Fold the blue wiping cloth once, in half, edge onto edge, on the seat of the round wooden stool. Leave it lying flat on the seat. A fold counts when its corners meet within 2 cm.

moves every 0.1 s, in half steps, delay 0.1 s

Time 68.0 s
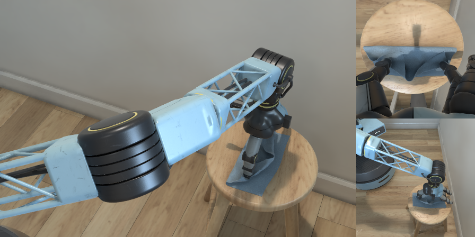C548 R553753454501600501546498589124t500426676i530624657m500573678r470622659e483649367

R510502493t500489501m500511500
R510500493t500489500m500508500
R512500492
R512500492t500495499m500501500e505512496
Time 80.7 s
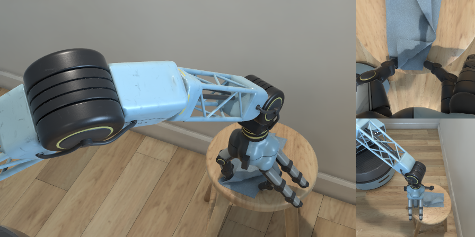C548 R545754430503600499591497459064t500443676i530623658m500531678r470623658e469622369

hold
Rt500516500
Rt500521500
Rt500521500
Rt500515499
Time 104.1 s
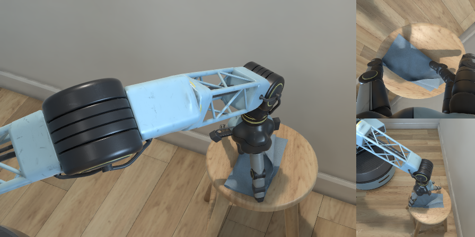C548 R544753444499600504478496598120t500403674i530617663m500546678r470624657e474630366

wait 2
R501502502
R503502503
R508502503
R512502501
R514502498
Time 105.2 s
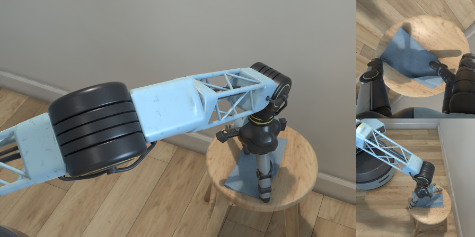C548 R548753443499600504479496598120t500402674i530617663m500546678r470624657e476633366

R514500492
R512500492
R510500493
hold
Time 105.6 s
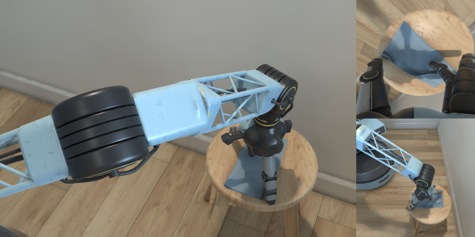C548 R551753442499600504479496598120t500402674i530617663m500546678r470624657e477634366

hold
R500498500
hold
hold
R500492500
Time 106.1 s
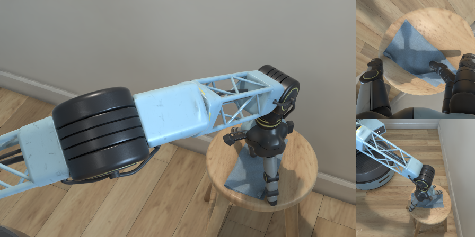C548 R552753441499600504479496598120t500402674i530617663m500546678r470624657e477635366

R500482500
R500474500
R500474500e490480507
R500474500e488478512
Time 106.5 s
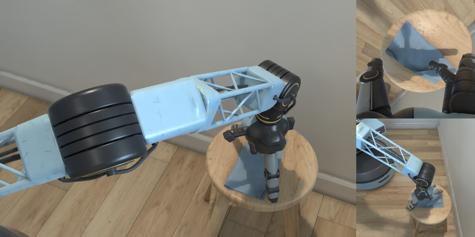C548 R552749441499600504478496598120t500402674i530617663m500546678r470624657e476633366

R501476502e489480514
R500486500
hold
hold
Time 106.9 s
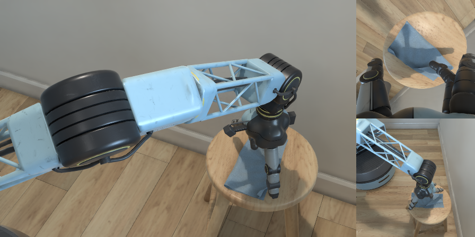C548 R552746441499600504478496598120t500402674i530617663m500546678r470624657e474629368

hold
R502500504500496500500t500508502i500508493m500496500
R503500507500492500500t500512502m500493500
R506500515500486500500t500514502i500507494m500490500
R506498519499482498500t500512500m500489500
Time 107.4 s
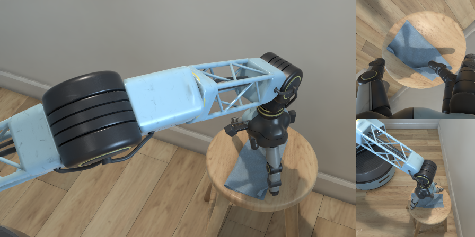C548 R552745442499600504475496597107t500411676i530621660m500542678r470624657e474630368

R506498524499478498500t500511500m500495500
R508496527500474500500t500511500m500496500
R510496528498472501500t500512500
R511496530497472499500t500512500
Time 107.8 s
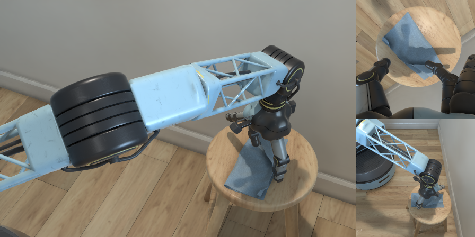C548 R554745447499600504458496591087t500424676i530624658m500534678r470624657e476633371

R509496531499474498500t500513500m500499500
R509498531500474500500t500512500
R511498530500472500500t500513500
R509500531499472498500t500512500
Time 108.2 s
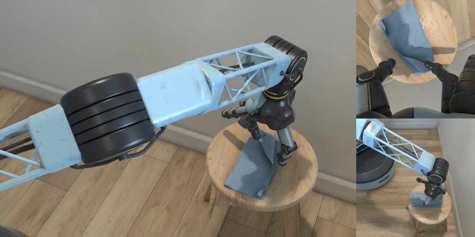C548 R556744454498600503441497580072t500438676i530624657m500533678r470624657e478637376

R509500531499472498500t500513500
R509500529500472500500t500511500
R511506530500474500500t500511500
R511506530499474498500t500511500
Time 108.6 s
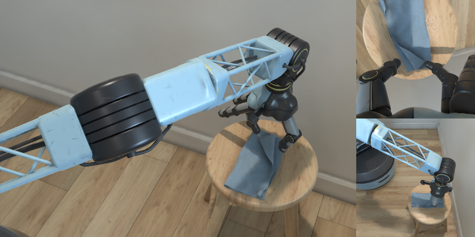C548 R558744460498600502425497566059t500451676i530624657m500533678r470624657e480642381

R509510529499472498500t500512500
R509512529499474498500t500503499m500495499e510532522
R509512525499476498500t500510497i500498502m500483495r500496503
R509514520500480500500t500503500i500500499m500501500r500500499
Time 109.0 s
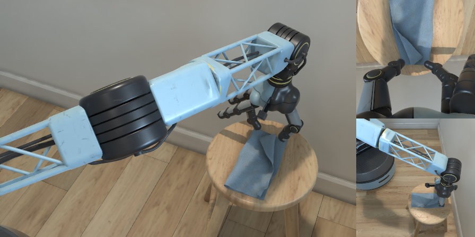C548 R560746466498600501414498550047t500461676i530624657m500531678r470624657e482648386

R505508517500486500500t500503500m500499500r500501499
R503508512499490498500t500501501i500502498m500509502
R502504504499494498500i500505496m500505501
Ri500505496
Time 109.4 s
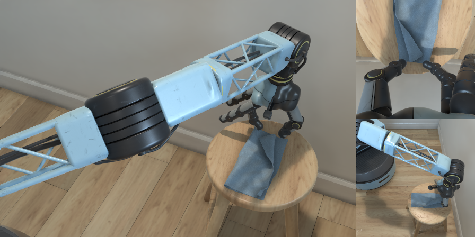C548 R561749469499600500409499541042t500464676i530621661m500529677r470625657e483652390

R500498500
hold
hold
hold
R501504502
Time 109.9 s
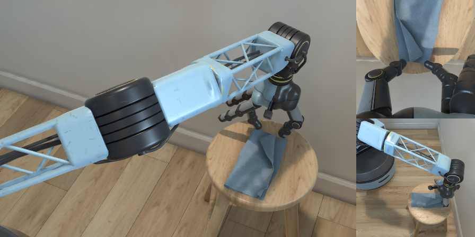C548 R561748470499600500409499541044t500465676i530624658m500532678r470625657e483653390

R503510501
R503516501
R504516500
R503516501
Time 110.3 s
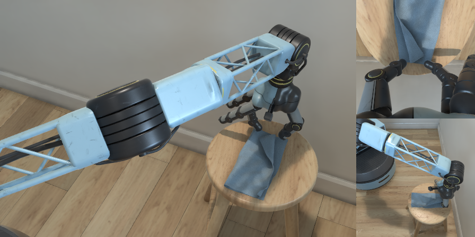C548 R562751470499600500409499541044t500465676i530624658m500532678r470625657e483654390

R501516502
R501512502
R500508500
R500504500
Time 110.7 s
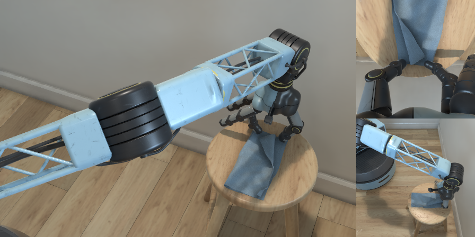C548 R562754470499600500409499541044t500465676i530624658m500532678r470625657e483656391

hold
R500502500
hold
hold
hold
hold
R500504500
hold
hold
hold
Rt500501500
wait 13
Rt500500501
hold
Rm500512500
hold
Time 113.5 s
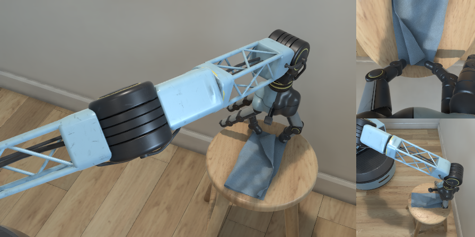C548 R562754470499600500409499541044t500466676i530624658m500533678r470625657e483656391

Rm500512500
Rm500509500
hold
hold
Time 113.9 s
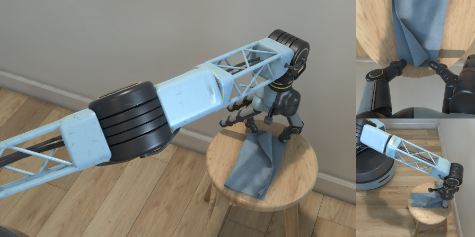C548 R562754470499600500409499541057t500466676i530624658m500546678r470625657e483656391

hold
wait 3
R498496501
R498488501
R500478500
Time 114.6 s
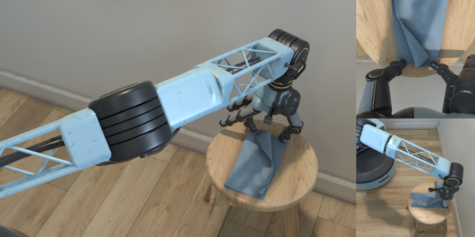C548 R562753470499600500409499541059t500465677i530624658m500548678r470625657e483655391

R502476499
R500500500
hold
hold
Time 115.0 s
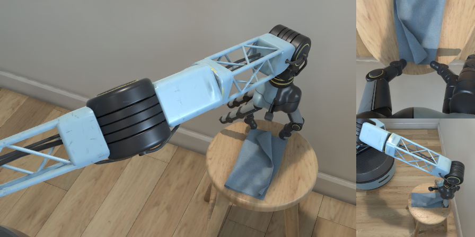C548 R562752470499600500409499541060t500465677i530624658m500548678r470625657e483654391

hold
hold
R500494500
R500486500
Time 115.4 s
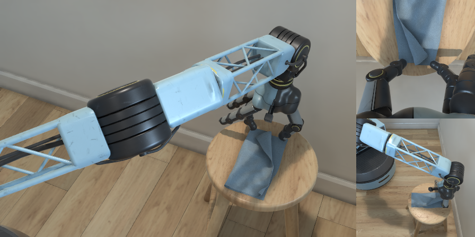C548 R562752470499600500409499541060t500465677i530624658m500548678r470625657e483655391

R500480500
R500482500
R499488498
hold
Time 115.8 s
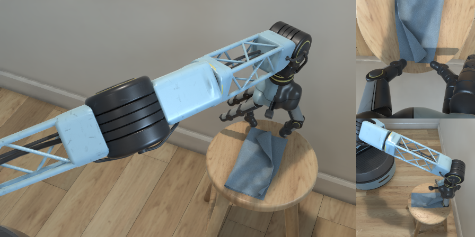C548 R562748470499600500409499541060t500465677i530624658m500548678r470625657e482653391

hold
hold
R496498502500496500500t500506499m500497500
R492498501499492498500t500509499m500493500
R487496499499486498500t500512499m500490500
